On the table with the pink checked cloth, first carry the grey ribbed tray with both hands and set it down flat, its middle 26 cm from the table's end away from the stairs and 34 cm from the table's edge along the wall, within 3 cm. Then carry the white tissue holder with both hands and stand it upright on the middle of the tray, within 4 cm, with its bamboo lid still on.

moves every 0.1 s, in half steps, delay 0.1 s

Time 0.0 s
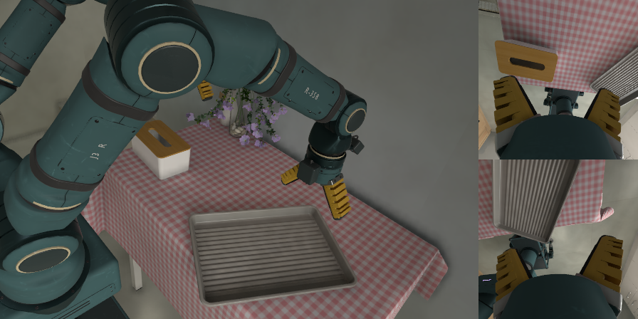C535 R553611383500600500569500428087e487528343 L482617504500600500569500428087e414540463

hold
R503508500500502500500 L508506491501502498500
R506522500501504498500 L517518478501504498500
R508538499502506494500 L530530460502506494500
R511552499504510493494 L540538447504510493494
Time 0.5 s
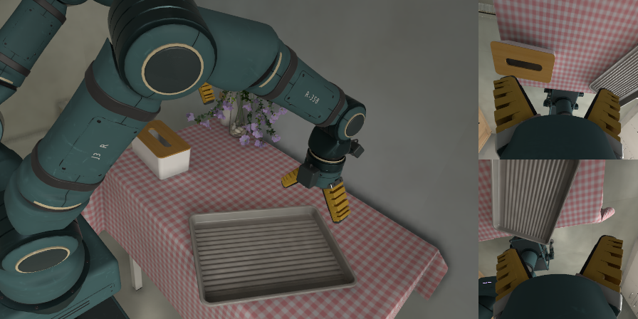C535 R554614383501600501568500426087e487529343 L484620501501600501568500426087e415540462

R513560500504514493500 L547544440505514491500
R514564502505516491494 L552550434508516488494
R514568502506518490500 L553554430507518485500
R516568500508520488493 L552552428507520485493
